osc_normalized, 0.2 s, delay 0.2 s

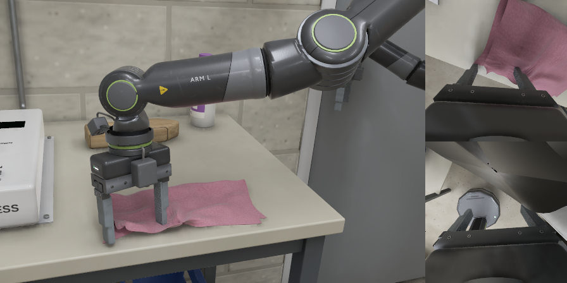R 325 -235 855, 0 0 -100, 0 -100 0, 110. L 472 628 835, -11 6 -99, -39 -92 -1, 82. Camera 129 1099 1207, 40 -84 -37, -89 -44 6

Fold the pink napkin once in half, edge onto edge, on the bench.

[-0.001, -0.003, 0.000, 0.000, 0.000, 0.000, -1.00, 0.011, 0.020, -0.001, 0.000, 0.000, 0.000, -0.53]
